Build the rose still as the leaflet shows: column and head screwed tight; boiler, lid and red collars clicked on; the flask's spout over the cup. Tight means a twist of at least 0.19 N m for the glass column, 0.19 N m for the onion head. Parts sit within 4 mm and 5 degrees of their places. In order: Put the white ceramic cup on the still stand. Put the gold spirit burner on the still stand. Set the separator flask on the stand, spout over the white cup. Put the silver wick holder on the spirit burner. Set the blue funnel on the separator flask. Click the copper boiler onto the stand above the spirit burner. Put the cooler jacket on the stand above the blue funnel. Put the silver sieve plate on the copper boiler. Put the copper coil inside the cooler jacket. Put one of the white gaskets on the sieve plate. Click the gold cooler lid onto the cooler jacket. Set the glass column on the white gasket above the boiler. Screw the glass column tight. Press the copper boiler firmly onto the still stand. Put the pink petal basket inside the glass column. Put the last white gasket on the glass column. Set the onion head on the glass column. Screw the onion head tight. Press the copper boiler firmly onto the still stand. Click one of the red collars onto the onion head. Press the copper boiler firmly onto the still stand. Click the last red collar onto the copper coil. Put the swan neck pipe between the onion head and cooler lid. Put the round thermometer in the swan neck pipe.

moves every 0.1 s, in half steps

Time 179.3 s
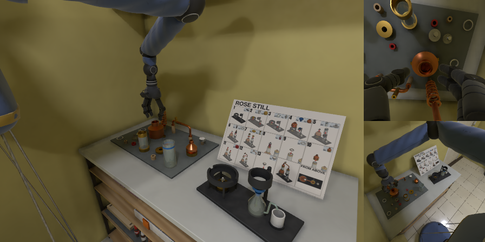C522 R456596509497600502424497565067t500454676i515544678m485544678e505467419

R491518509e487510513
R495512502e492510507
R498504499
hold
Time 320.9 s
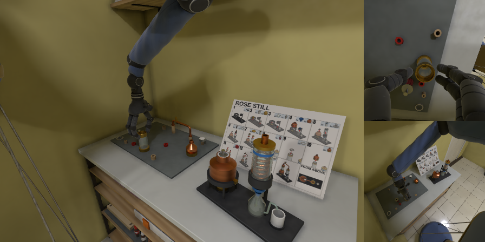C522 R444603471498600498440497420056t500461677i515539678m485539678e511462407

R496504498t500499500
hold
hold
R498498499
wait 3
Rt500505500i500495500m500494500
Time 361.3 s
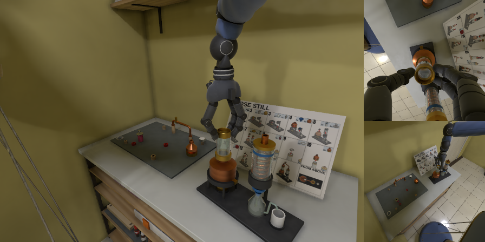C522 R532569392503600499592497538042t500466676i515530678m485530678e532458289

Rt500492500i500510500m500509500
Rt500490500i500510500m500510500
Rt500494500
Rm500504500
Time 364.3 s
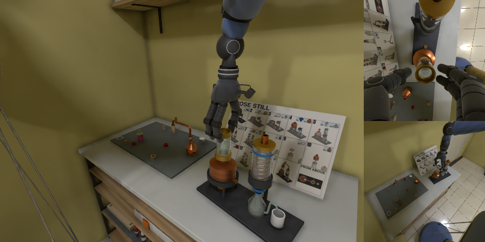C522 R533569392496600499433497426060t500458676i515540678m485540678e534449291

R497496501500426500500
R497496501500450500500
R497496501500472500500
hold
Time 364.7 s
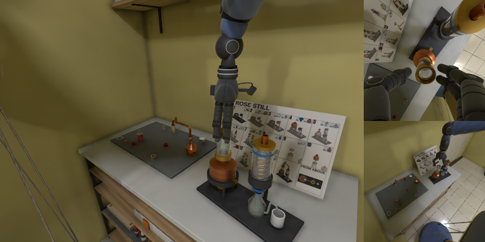C522 R533569393497600498468497405060t500458676i515540678m485540678e535448292

hold
R496496498t500501500i500498500m500499500
Rt500502500
Rt500508499i500494499m500494499
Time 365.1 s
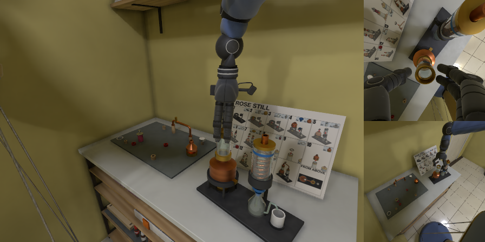C522 R533569392497600498468497405059t500458676i515539678m485540678e535448292

R496498500t500505500i500495500m500495500
Rt500504500i500495500
Rt500504501i500496501m500496501
Ri500496500m500496500
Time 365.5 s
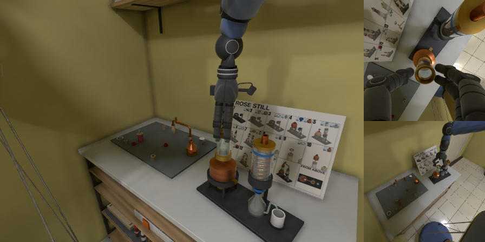C522 R533569393497600498468497405048t500464676i515534678m485535678e535448292

Rt500504500i500495500m500496500
Rt500505500i500495500m500495500
Rt500505500i500495500
Rt500499500i500501500m500495500
Rt500505498i500496499m500497499
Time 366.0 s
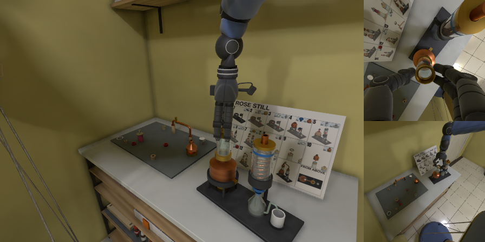C522 R533569392497600498468497405038t500469676i515530678m485530678e535448292

Rt500513496i500490497m500491498
Rt500518494i500486496m500488496
Rt500514496i500489497m500491497
Rt500515496i500488497m500489497
Rt500517495i500486496m500488497
Rt500519494i500485496m500486496
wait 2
R496496498500504500500
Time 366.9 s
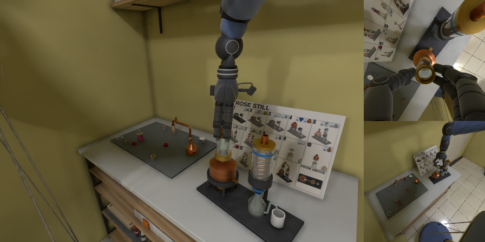C522 R533569393497600498468497405036t500470676i515529678m485529678e535448292

R496496498500516500500
R498498499500524500500
R498498499500526500500
R496500498500526500500
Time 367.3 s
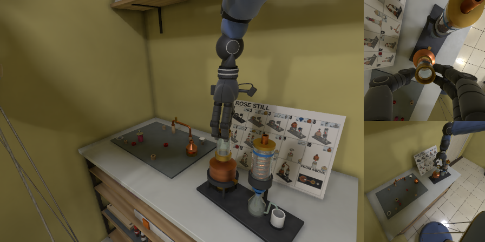C522 R533569392496600499452497412036t500470676i515529678m485529678e535449292

R496500498500528500500
R496500498500528500500
R498500499500528500500
R496500498500526500500
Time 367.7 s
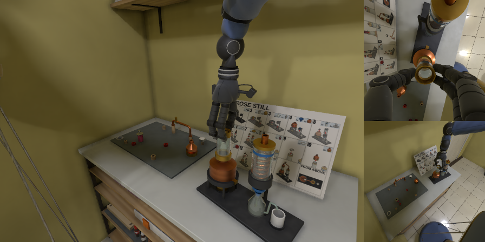C522 R534569392496600499436497424036t500470676i515529678m485529677e534449291

R496498498498526499500
R496498498498528499500
R497500501500528500500
R496500498500526500500
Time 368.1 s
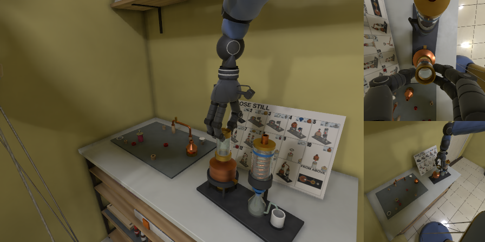C522 R534569392496600500422497438036t500470676i515529678m485529677e534450290

R496498498500526500500
R496498498500528500500
R498498499500528500500
R496498498500526500500
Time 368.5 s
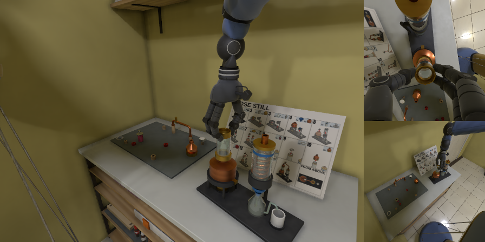C522 R534569392496600500411497455036t500470676i515529678m485529677e534451290

R496498500501526498500
R496500500501526498500
R496498500500528500500
R497498501500528500500
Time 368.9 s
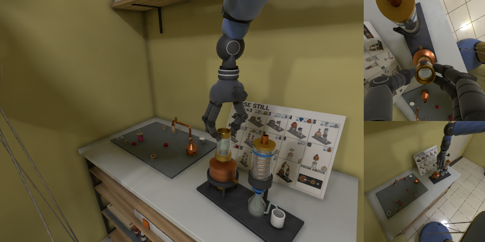C522 R534569392497600501404497474036t500470676i515529678m485529677e533451289

R497498501500526500500
R496498498500526500500
R496498498500526500500
R496498500500526500500
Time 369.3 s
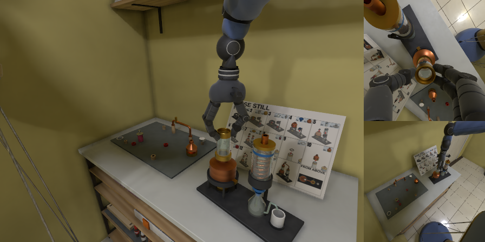C522 R534569392497600502400497493036t500470676i515529678m485529677e533452288

R496500500500528500500
R497498501500528500500
R496498500500526500500
R496498500500524500500
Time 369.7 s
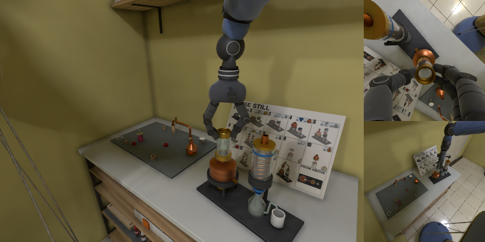C522 R534569391497600502401497512036t500470676i515528678m485529677e533452287

R497496501500494500500
hold
hold
hold
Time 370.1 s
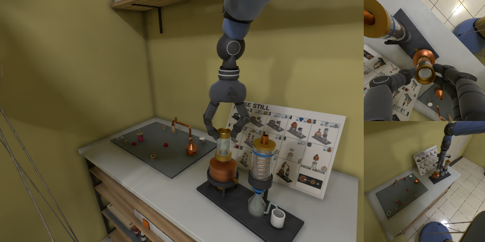C522 R534569392497600502400497508036t500470676i515528678m485529677e533452288

hold
R498498499500504500500
R498498499500506500500
R498498499500508500500
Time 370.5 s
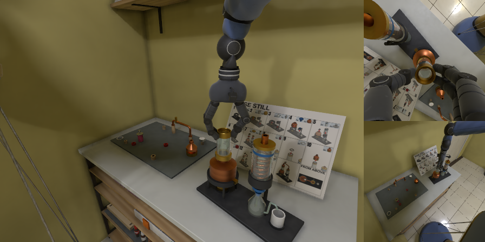C522 R534569392497600502401497511036t500470676i515528678m485529677e533452287

R496498500500508500500
R496498500501508498500
R496498500501508498500
R496498498500508500500
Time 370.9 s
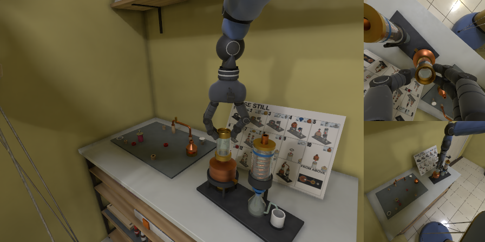C522 R534569391497600503401497516036t500470676i515528678m485529677e533452287

R498498499500508500500
hold
R497496501500504500500
R497496501500504500500
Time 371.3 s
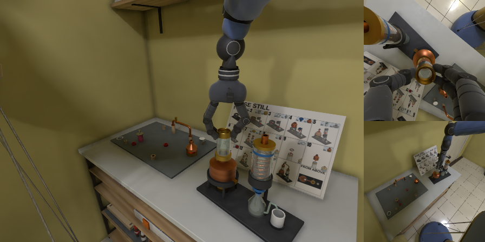C522 R534569391497600503402497519036t500470676i515528678m485529678e533453287

hold
R497498501500504500500
hold
hold
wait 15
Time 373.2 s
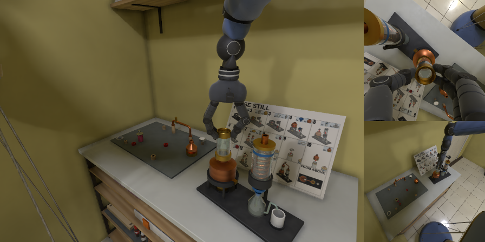C522 R534569391497600503402496520036t500470676i515528678m485529678e533453287

R496496500501506498500
R496496500501508498500
R498496499500508500500
R498496499498508499500
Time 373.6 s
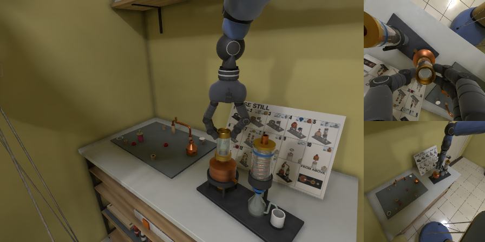C522 R534569391497600503403497524036t500471676i515528678m485529678e533453287

hold
R497496501500504500500
hold
hold
hold
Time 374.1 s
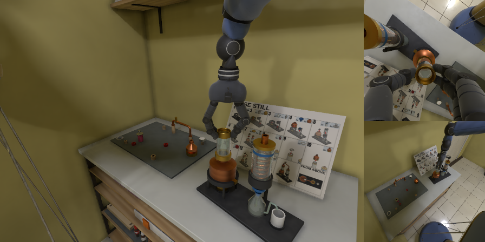C522 R534569391497600503403497526036t500471676i515528678m485529678e533453287

hold
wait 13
R497498501500496500500
R497498501500492500500
R497496501500490500500
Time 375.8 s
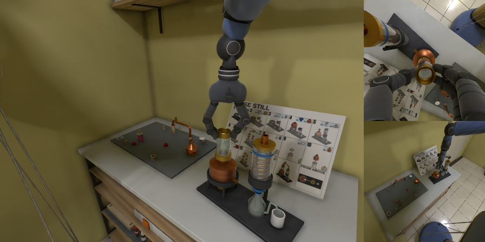C522 R534569391497600503402497522036t500470676i515528678m485529678e533453287

R497496501501490498500
hold
R496496500500498500500
hold
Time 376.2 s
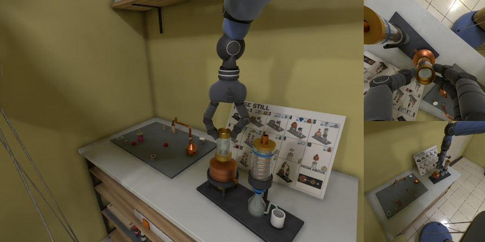C522 R534569391497600503402497518036t500470676i515528678m485529678e533453287

hold
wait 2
R497494501
R497492501
R497490501
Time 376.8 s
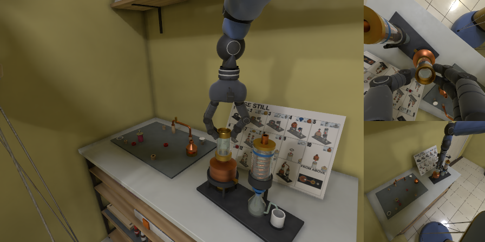C522 R534569392497600503402497518036t500470676i515528678m485529678e533453287

R496490500
R496490500
R496490500
hold
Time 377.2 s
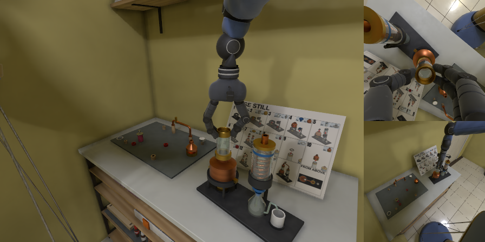C522 R534568392497600503402497518036t500470676i515528678m485529678e533452287

hold
hold
hold
hold
hold
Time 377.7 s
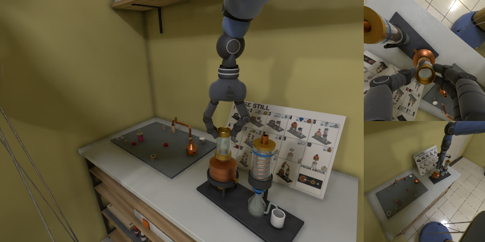C522 R534568392497600503402497518036t500470676i515528678m485529678e533452287

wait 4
Rt500522492i500482494m500482494
R497496501t500523492m500481494
R498500499
R498500499
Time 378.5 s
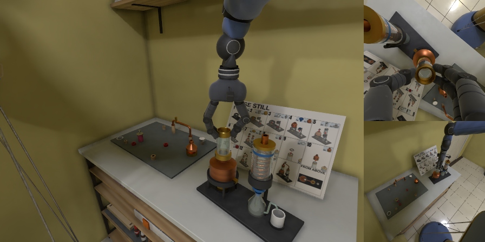C522 R534569392497600503402497518035t500471676i515528678m485529678e533453287

R496500500i500481494
R496502500
R497504501
R498504499
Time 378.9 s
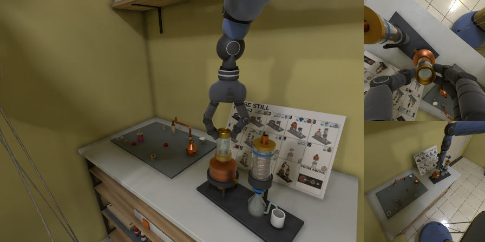C522 R534569391497600503402497518035t500471676i515528678m485529677e533453287

R497506501
R497508501
R497510501
R497512501
R497514501
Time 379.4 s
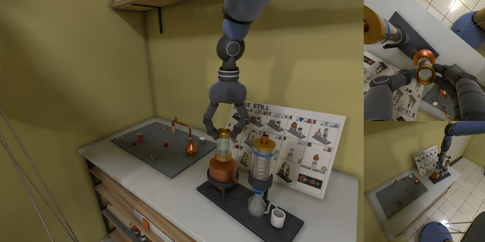C522 R534570391497600503402497518035t500471676i515528677m485529677e533453287

R497516501
R496518503t500524491i500482494m500483495
hold
R496514500
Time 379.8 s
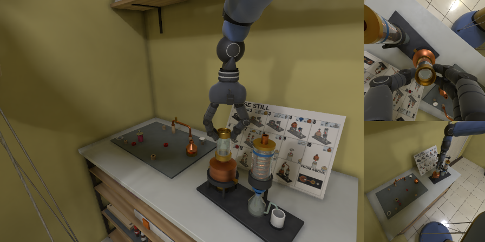C522 R534570392497600503402497518035t500471676i515528677m485528677e533454288

R496514500
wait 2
R496510500
R496506500
R496502500
R496498500
R497494501
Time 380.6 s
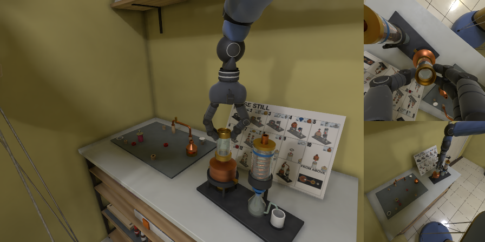C522 R534570391497600503402497518035t500471676i515528677m485529677e533453287

R497490501
R496486500
R496484500
R496482498e501488498
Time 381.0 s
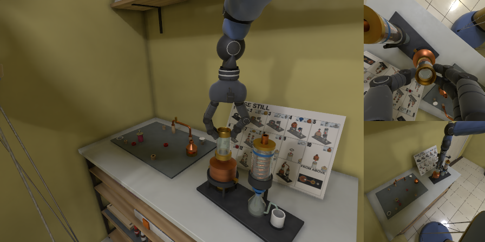C522 R534569392497600503402497518035t500471676i515529677m485529677e533453287

R496480498
R496480500
R496480500
hold
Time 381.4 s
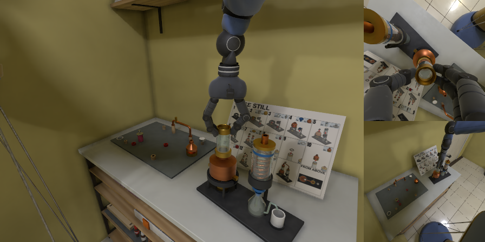C522 R534566391497600503402497518035t500471676i515529677m485529677e533451287

R498490499
hold
hold
hold
hold
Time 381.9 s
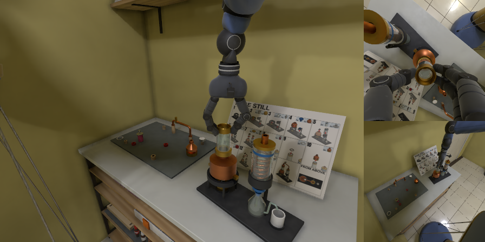C522 R534566391497600503402497518035t500471676i515529677m485529677e533451286

hold
hold
R498496499
R498498499
R498498499502500501500
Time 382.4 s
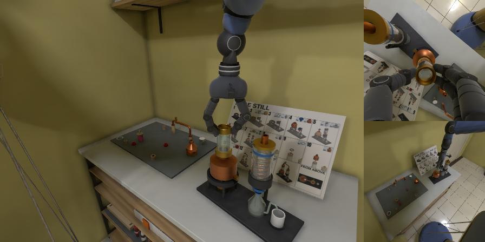C522 R534566391497600503402497518035t500471676i515529677m485529677e533451286

R498498499
R496498498
R496498500
R496500500
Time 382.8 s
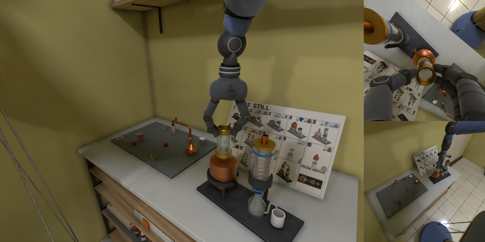C522 R534567391497600503402496518035t500471676i515529677m485529677e533451286

R496502500
R496504498
hold
R498492499
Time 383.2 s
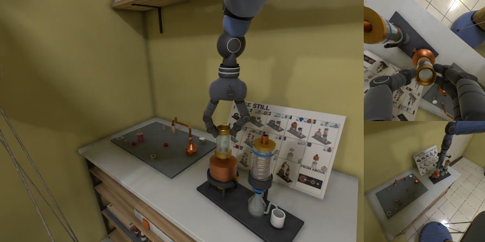C522 R534567392497600504402496518035t500471676i515529677m485529677e533452286

hold
R498496499
hold
hold
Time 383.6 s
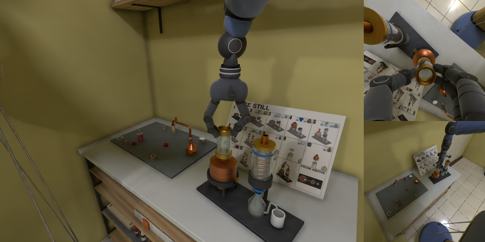C522 R534568391497600503402496518035t500471676i515529677m485529677e533452286

hold
R496492500
hold
hold
hold
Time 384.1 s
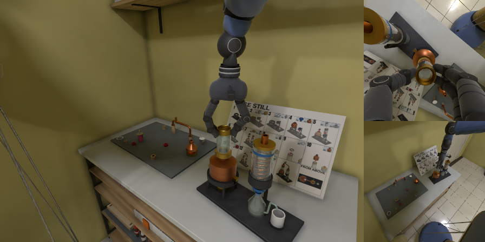C522 R534567391497600503402496518035t500471676i515529677m485529677e533452286

R496492498500504500500
R496492500500506500500
R496494500500504500500t500522492m500481494
R497494501
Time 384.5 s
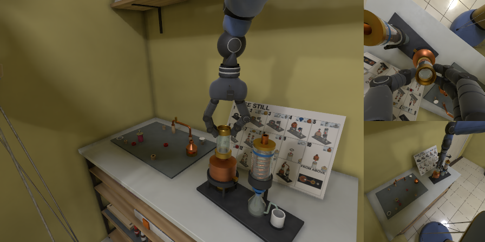C522 R534567391497600503402496521035t500471676i515529677m485529677e533452286

hold
hold
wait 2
R496494500
R497498501
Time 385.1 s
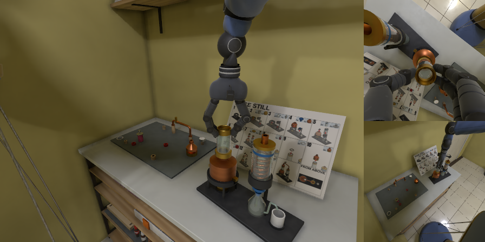C522 R534567391497600503402496521035t500471676i515529677m485529677e533452286

R498500499
R498500499
R496498498
R496498500
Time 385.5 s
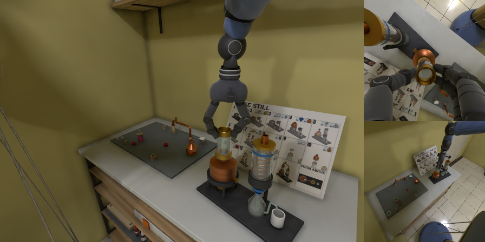C522 R534569391497600503402496521035t500471676i515529677m485529677e533452286

R496500500
R496500500
R498498499
R498500499
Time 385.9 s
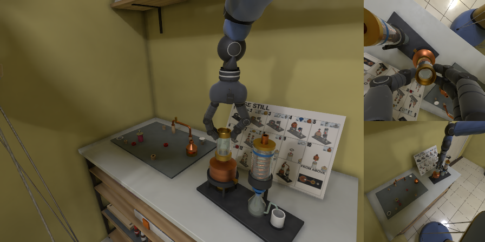C522 R534570391497600503402496521035t500471676i515529677m485529677e533453286

R496502498
R496504500
hold
R498492499
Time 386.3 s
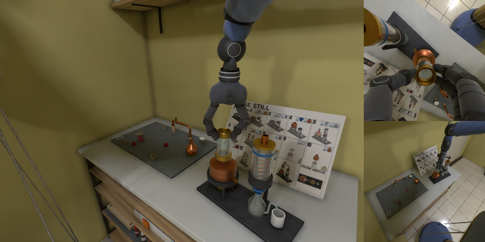C522 R534570391497600504402496521035t500471676i515529677m485529677e533453286

hold
hold
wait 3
R496496500
R496498500
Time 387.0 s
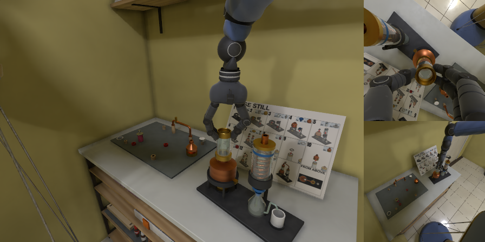C522 R534570391497600503402496521035t500471676i515529677m485529677e532453286

R496498498
R496500498
hold
R498502499
R498504499
R498506499
hold
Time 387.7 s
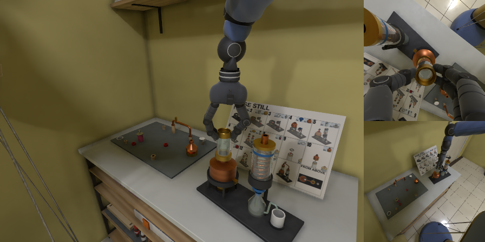C522 R534570391497600504402496521035t500471676i515529677m485529677e532453286

R498508499
R498510499
R496512498
hold
R498494499
hold
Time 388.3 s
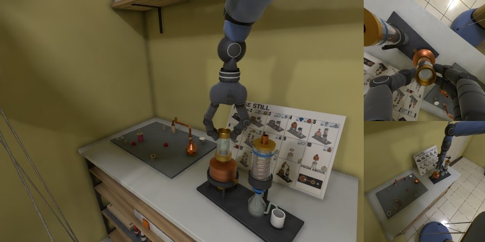C522 R534570391497600504402496521035t500471676i515529677m485529677e532453286

hold
hold
hold
hold
R498490499
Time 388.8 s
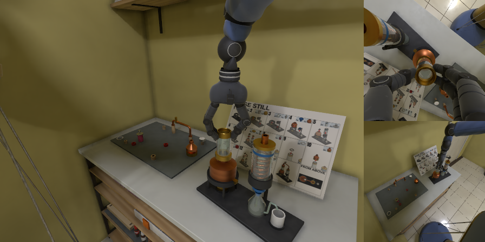C522 R534570391497600503402496521035t500471676i515529677m485529677e532453286

R498484499
R497480501
R497478501t500523491m500483495
R496474500
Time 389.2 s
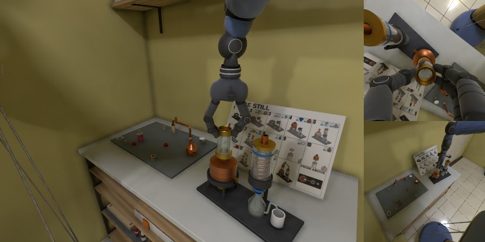C522 R534567391497600503402496521035t500471676i515529677m485529677e532452286

R496474500
R498470499
R498464499
R496460498
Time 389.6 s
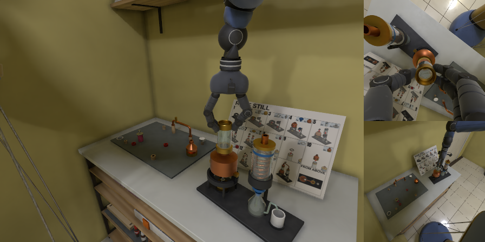C522 R534562391497600504402496521035t500471676i515529677m485529677e532450285

R496464500e503478499
R497474501
R497486501
hold
